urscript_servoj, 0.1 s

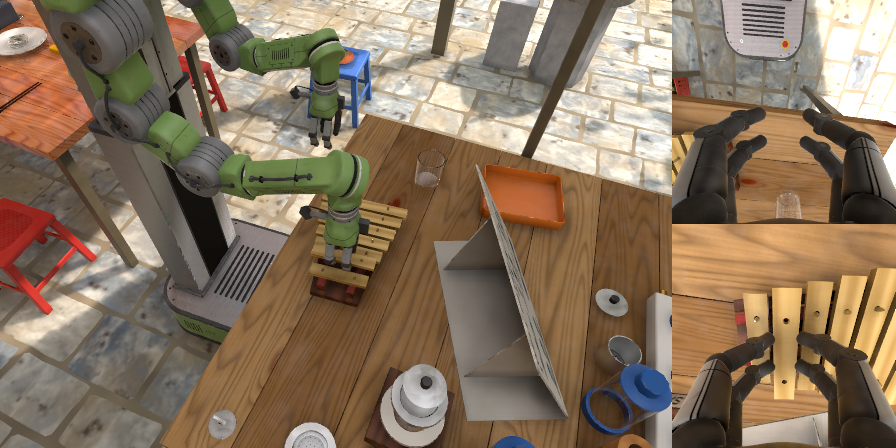R joints 0 -5 43 74 122 145 26, 496 -198 77, 0 0 -100, -10 100 0, 23, tips 18 -17 147, 18 22 146, -18 20 146, -18 -19 146. L joints -14 -46 64 96 118 151 44, 332 134 101, 0 0 -100, -4 100 0, 40, tips 19 28 146, 18 -28 147, -18 -28 146, -18 28 146. Torso joints 741. Base. Camera 673 -723 895, -21 58 -79, 94 34 0
servoj([-0.0021, -0.0860, 0.7506, 1.2832, 2.1243, 2.5373, 0.4597]) # right
rq_move(209) # right
set_thumb([0.018, -0.017, 0.147]) # right
set_index([0.018, 0.022, 0.146]) # right
set_middle([-0.018, 0.020, 0.146]) # right
set_ring([-0.018, -0.019, 0.146]) # right
servoj([-0.2461, -0.8063, 1.1200, 1.6727, 2.0552, 2.6296, 0.7723]) # left
rq_move(174) # left
set_thumb([0.019, 0.028, 0.146]) # left
set_index([0.018, -0.028, 0.147]) # left
set_middle([-0.018, -0.028, 0.146]) # left
set_ring([-0.018, 0.028, 0.146]) # left
set_torso([0.741])
set_base([0.000, 0.000, 0.0000])

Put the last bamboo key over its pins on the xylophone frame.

servoj([-0.0033, -0.0811, 0.7275, 1.2909, 2.1420, 2.5147, 0.4790]) # right
rq_move(239) # right
set_thumb([0.018, -0.006, 0.142]) # right
set_index([0.018, 0.006, 0.141]) # right
set_middle([-0.018, 0.004, 0.141]) # right
set_ring([-0.018, -0.005, 0.141]) # right
set_thumb([0.019, 0.027, 0.146]) # left
set_index([0.018, -0.028, 0.146]) # left
set_middle([-0.018, -0.028, 0.147]) # left
set_ring([-0.018, 0.027, 0.146]) # left
set_base([0.000, 0.000, -0.0002])
